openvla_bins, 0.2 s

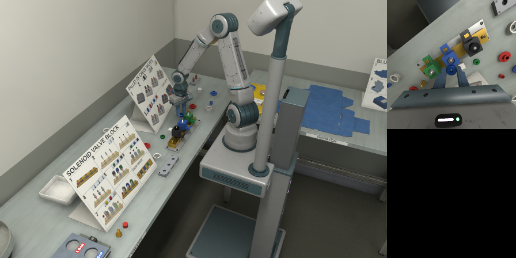R -66 -83 1805, -1 80 60, -77 37 -51, 25. Base. Camera 1148, 1 -80 -60

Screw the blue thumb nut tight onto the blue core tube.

132 135 127 129 94 105 29 128 128 128
